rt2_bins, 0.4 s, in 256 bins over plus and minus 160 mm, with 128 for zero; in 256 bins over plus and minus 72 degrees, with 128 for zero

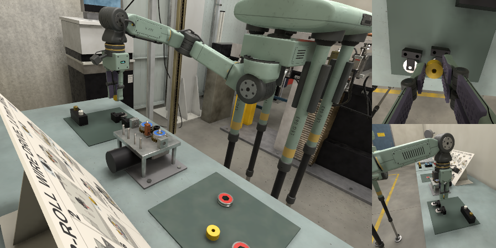R 639 -291 115, 0 0 -100, 17 -99 0, 24. Base. Camera 958 459 390, -60 -68 -43, -77 63 9

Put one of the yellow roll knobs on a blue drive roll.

0 129 155 138 128 129 158 229 128 128 128
